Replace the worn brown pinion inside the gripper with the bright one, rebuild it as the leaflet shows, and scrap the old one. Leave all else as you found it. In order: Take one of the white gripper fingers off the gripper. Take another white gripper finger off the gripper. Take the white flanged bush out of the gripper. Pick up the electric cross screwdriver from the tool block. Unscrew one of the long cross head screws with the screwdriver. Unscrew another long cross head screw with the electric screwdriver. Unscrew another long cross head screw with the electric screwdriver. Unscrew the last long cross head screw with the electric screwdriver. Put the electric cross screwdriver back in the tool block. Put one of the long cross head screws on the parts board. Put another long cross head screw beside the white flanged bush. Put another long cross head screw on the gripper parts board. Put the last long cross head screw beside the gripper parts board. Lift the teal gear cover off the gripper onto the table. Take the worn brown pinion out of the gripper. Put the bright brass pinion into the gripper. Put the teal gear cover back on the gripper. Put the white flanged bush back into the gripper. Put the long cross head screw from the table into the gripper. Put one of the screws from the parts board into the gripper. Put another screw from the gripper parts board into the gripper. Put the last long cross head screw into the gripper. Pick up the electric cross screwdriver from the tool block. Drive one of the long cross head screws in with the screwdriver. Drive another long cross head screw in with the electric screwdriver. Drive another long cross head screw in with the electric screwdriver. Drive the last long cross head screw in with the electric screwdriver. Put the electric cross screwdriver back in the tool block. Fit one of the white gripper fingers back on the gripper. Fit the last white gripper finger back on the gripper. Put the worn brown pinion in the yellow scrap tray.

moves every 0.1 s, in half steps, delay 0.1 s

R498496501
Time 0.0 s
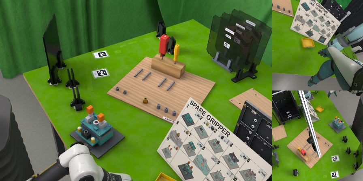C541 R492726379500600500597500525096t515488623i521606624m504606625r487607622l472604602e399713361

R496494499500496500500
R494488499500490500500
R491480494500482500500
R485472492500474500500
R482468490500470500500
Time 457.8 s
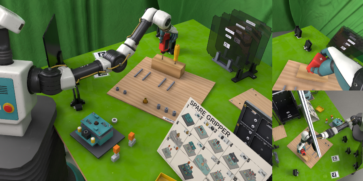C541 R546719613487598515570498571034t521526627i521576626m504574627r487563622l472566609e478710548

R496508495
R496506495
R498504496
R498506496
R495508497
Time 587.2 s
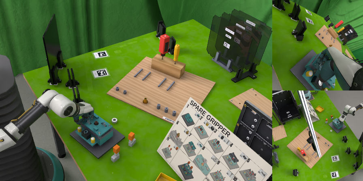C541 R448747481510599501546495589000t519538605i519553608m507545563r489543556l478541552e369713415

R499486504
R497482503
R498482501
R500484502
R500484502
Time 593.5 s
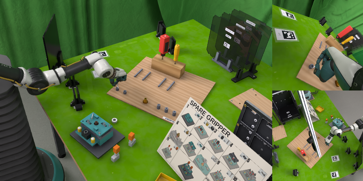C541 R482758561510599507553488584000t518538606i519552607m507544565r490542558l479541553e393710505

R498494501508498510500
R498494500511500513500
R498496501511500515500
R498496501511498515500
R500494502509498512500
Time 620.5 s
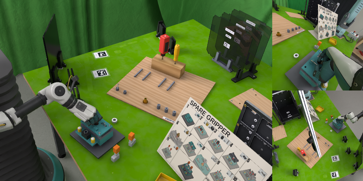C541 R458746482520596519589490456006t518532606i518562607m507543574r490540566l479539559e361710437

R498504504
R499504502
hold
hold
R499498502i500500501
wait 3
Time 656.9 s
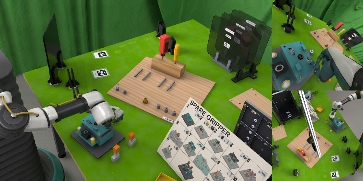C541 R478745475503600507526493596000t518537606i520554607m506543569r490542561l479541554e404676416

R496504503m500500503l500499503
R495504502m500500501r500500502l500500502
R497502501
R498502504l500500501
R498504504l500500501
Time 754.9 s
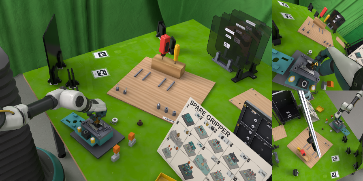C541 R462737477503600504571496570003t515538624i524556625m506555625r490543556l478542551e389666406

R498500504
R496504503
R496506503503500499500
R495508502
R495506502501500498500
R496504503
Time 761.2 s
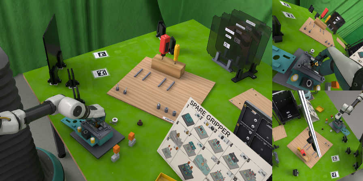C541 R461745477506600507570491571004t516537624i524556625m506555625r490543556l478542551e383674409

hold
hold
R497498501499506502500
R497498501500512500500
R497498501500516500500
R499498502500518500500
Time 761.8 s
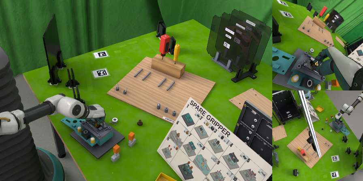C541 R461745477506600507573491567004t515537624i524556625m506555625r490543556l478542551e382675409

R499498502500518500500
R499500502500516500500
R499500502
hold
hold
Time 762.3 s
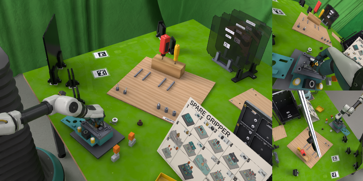C541 R461745477507600506581491558004t515537624i524556625m506556625r490543556l478542551e378678411

hold
Rt501507498i499495498m500496498
R499498502t500501500i500499500m500499500
Rt500498500i500502500m500502500
Rt500496500i500504500m500504500
R499498502t500489500i501511500m500512500r500499502l500499501
Rt500488500i500513499m500514500r501496504l501498505
Rt500492500i499510500m500510500r500499505l500499504
Ri499503500m500503500r500499503l501498504
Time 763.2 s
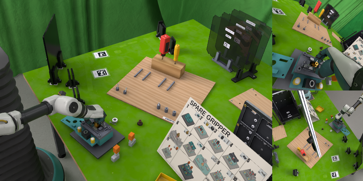C541 R461745477507600506581491558024t515528624i525566625m506567625r490542558l478540552e378678411

Rm500499500r500501504l501499504
Rl501499504
Rr500501503l500501503
R499496502r500500502l500500501
Rl500500501
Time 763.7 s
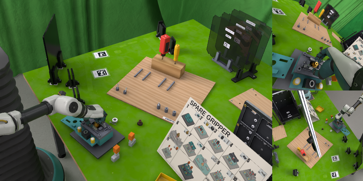C541 R461745477507600506581491558031t515524624i524570625m506569625r490541564l479539559e378678411

R499494502r500499501
Rr500499501
R499496502
hold
hold
R499476502
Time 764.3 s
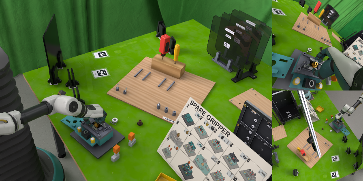C541 R461744477507600506581491558030t515524624i524569625m506569625r490540566l479539560e379678410

R499456502
R500462504
hold
hold
hold
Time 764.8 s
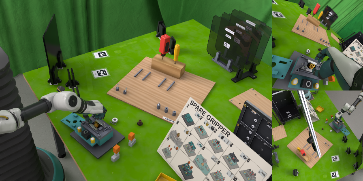C541 R461739477507600506581491558030t515524624i524569625m506569625r490540566l479539560e383671406

R500494504496496505500t500487500i500513500m500513500
R496492509492492507500t500475500i500524500m500525500
R488488516491486509500t500473500i500525500m500526500
R476488526491484509500i500517500m500517500
R458490540495484506500
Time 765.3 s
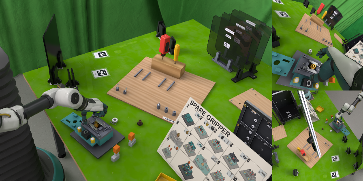C541 R459737479502600501577498564080t515499624i524594626m506594625r490540566l479539560e385670407

R439494552498486504500t500498500
R430494557500488500500
R430498557498488499500
R442514550495492496500
R452534543491494491500
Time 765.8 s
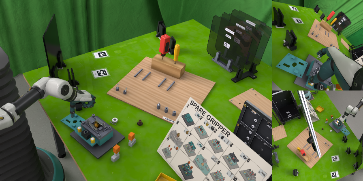C541 R444737491501600499569500573089t515495624i524599626m506598625r490540566l479539560e374683414

R457552537489496490500
R460562532489498490500
R469572523493498492500
R485578513
R496574503
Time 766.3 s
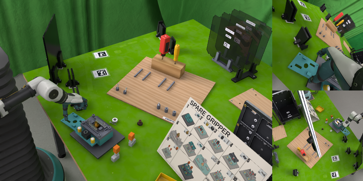C541 R434752498508599492567500574089t515495624i524599626m506598625r490540566l479539560e350701438

R501558498
R498534499
hold
hold
hold
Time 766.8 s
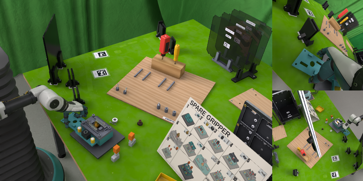C541 R434763498509599492567500574089t515495624i524599626m506598625r490540566l479539560e348702443

hold
R501508503
R503516504
R501512503
R501504503
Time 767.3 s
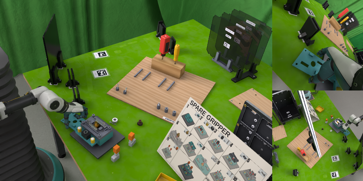C541 R434765498509599492567500574089t515495624i524599626m506598625r490540566l479539560e348702443

hold
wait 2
R499500502
R499502502
R499504502
R499506502
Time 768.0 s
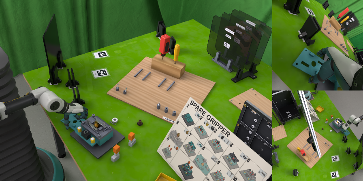C541 R434766498509599492567500574089t515495624i524599626m506598625r490540566l479539560e348702444

hold
hold
hold
R502498501t500505500i500496500m500495500
hold
R504498502t500505500m500495500
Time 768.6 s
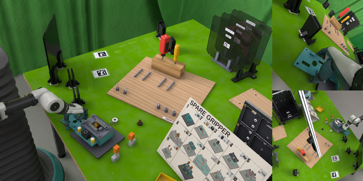C541 R434767498509599492567500574087t515496624i524598626m506597625r490540566l479539560e348702444

Rt500505500i500497500m500495500
R501498503t500501500m500495500
Ri500497500m500501500
Rt500502501i500501500m500500499
Rt500519500i500495500m500493499r500500499l500500499
Rt501536497i499486500m500484498r500500497l501500497
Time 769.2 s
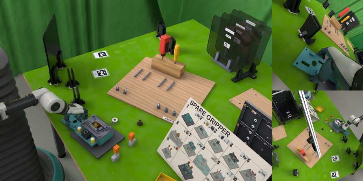C541 R435767498509599492567500574079t515499624i524593626m506593625r490540566l479539560e348702444

Rt502545492i499479500m500478497
Rt502542493i499478500r500500497l501501497
Rt502543492i498477499m499476496r500500497l501500497
hold
R500494504m499476497r500500497l500500498
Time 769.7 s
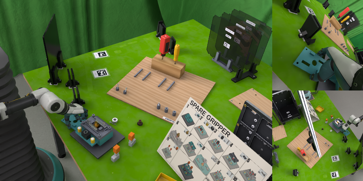C541 R434767498509599492567500574074t515504625i524593625m506593625r490540561l480539555e348702444

R501490503
R501486503i499478500r500501497l500501498
R499480502
R498480504
Rr499501499l500501499
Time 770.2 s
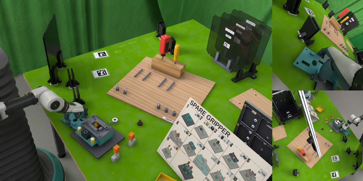C541 R434764498509599492567500574074t515504625i523592626m506592625r490541558l479540552e348702443

R499494502
hold
Rr500501499l500501499
R499496502
R502480501503500504500
R503462499505502507500
R507440499506502510500
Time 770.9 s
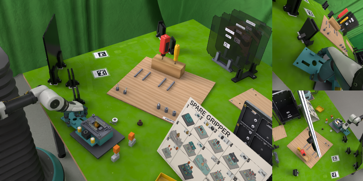C541 R434762498508599493567500574074t515504625i523592626m506592625r490542556l478542551e349702442

R509428495508502511500
R511422496508500511500
R512426493508500511500
R525438486506502505500
R541452476
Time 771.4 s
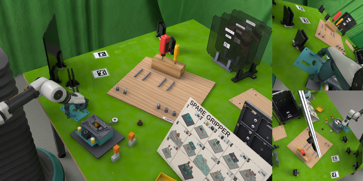C541 R436746497499600499568501574074t515504625i523592626m506592625r490542556l478542551e359696429

R554470467
R561484458
R561492452
R560494451
R559498453
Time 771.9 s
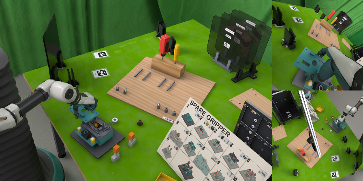C541 R450739487498600501568500573074t515504625i523592626m506592625r490542556l478542551e379679412

R554500458
R544502466
R532502476
R517502488
hold
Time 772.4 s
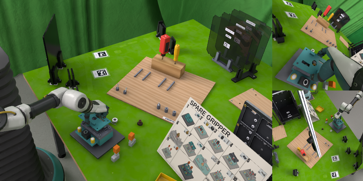C541 R462740477498600501568500573074t515504625i523592626m506592625r490542556l478542551e389668408

hold
hold
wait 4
R500498500502500501500
R503500499504500502500
R503504499
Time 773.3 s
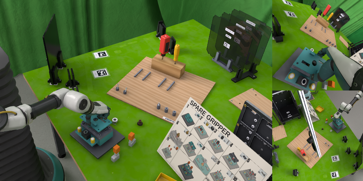C541 R463740476498600501568500573074t515504625i523592626m506592625r490542556l478542551e390668408

R502508501
R499510502
R499510502t501543492r500501499
R499510502
R499508502
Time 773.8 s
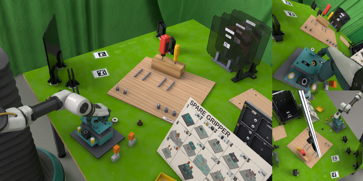C541 R463743476498600502568500573074t515504625i523592626m506592625r490542556l478542551e389671409

R499506502
R499504502
hold
hold
hold
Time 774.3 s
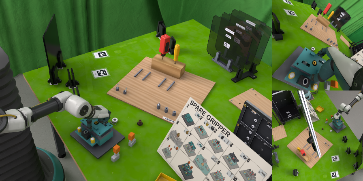C541 R464745476498600502568500573074t514504625i523592626m506592625r490543556l478542551e387673411

R497496505500502500500
R496496507
R496496507500502500500
hold
hold
Rt504542492
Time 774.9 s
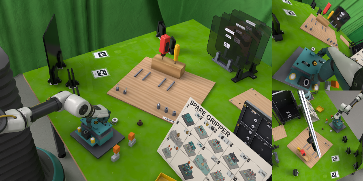C541 R463745476498600503569500572074t514504625i523592626m506592625r490543556l478542551e387674411

R499496502
hold
R497498501
hold
R499500502
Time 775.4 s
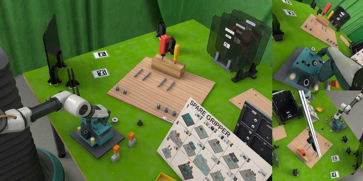C541 R463745476498600503569500572074t515504624i523592626m506592625r490543556l478542551e387674411

R499500502
R499500502
R499500502
R499502502
R499502502
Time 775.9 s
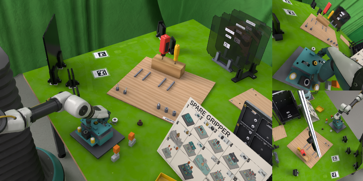C541 R463746476498600503569500572074t515504624i523592626m506592625r490543556l478542551e386675411

R499502502
hold
R499500502
R498500504
hold
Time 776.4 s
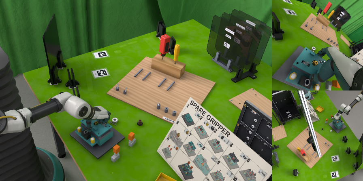C541 R463747476498600503569500572074t515504624i523592626m506592625r490543556l478542551e386676412

hold
R499496502
hold
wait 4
R500498500
R502498501500498500500
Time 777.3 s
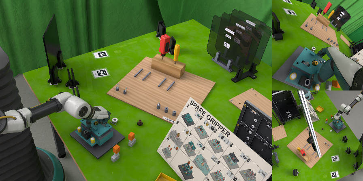C541 R463747476498600503569500572074t515504624i523592626m506592625r490543556l478542551e386676412

hold
hold
Rt501543493
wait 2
R498498499498498499500
R498496499498496499500
hold
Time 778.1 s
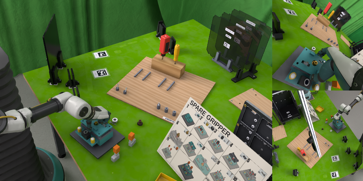C541 R463747476498600502568500573074t515504625i523592626m506592625r490543556l478542551e386676412

Rt502543490i499476498m500476496
hold
hold
hold
hold
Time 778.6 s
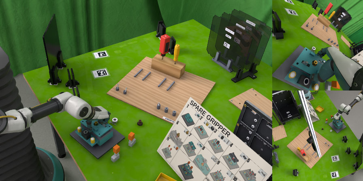C541 R463747476498600502567500574070t515505624i524590626m506590625r490543555l479542551e386675412

Rt502537494i499482499m500480497
R496498503500502500500t501531496i499485500m500483498
Rt501528497i499487500m500485499
Rt501525498i499488500m499486499
R499498502t501523498m499486499
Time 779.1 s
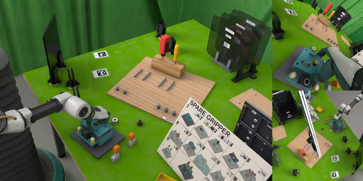C541 R463747476498600502568500573071t515505624i524590626m507590625r490543555l479542551e386676412

Rt501521499i500489500m499487499
Rt501521499i500490500m500488499
Rt501520499
Rt501520499i499491500m500489499
Rt501519499
R499498502499502502500
R501498503
R501498503500502500500
hold
Rt502519499
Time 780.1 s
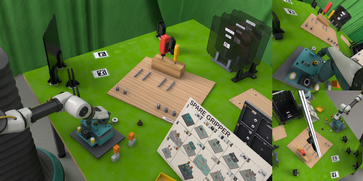C541 R463747476498600502569500572071t515504624i524590625m506590625r490543555l479542551e386676412

hold
hold
R498498504
hold
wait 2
Rt500509500i500496500m500495499
